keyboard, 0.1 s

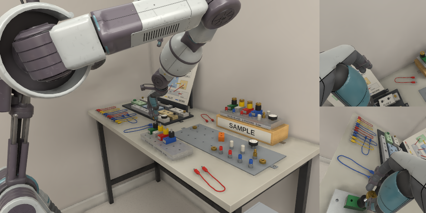R -52 400 1180, 0 100 3, -29 -3 96, 15, tips 21 39 153, 34 74 155, 8 75 154. L 50 46 1351, 0 100 0, -79 0 -62, 119, tips 22 14 152, 30 -130 154, 6 -130 154. Camera 1372, -2 29 96, 100 7 0

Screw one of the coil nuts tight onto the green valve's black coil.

R> f1 x15
